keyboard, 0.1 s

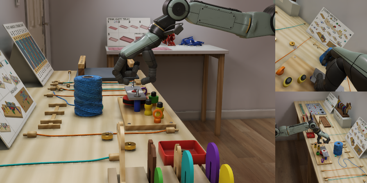R -6 219 1097, 0 100 0, -99 0 -11, 19, tips 22 30 129, 23 83 130, 8 53 89, -13 49 80. Camera 318, 0 21 98, 100 -1 0

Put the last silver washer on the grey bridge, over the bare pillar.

> a5 s12 x1
